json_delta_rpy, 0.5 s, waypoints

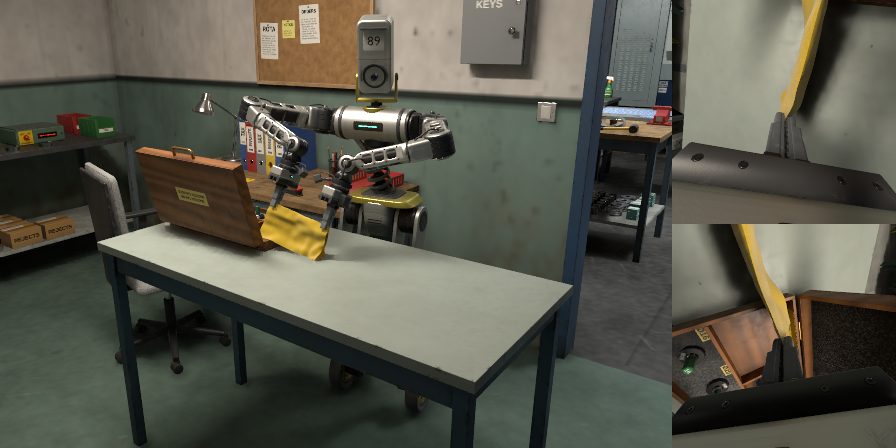R 468 -174 143, 39 -21 -90, 91 -8 41, 2. L 500 41 106, 38 -21 -90, -91 8 -41, 2. Base. Camera 2037 950 680, -83 -47 -30, -49 87 -1

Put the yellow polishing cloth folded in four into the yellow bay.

{"right": {"position": {"x": -59.5, "y": 8.4, "z": -53.1}, "rotation": {"roll": 2.6, "pitch": -5.1, "yaw": 0.7}, "grip": 0.03}, "left": {"position": {"x": -60.8, "y": 5.4, "z": -51.9}, "rotation": {"roll": 2.9, "pitch": -5.1, "yaw": 0.4}, "grip": 0.00}}
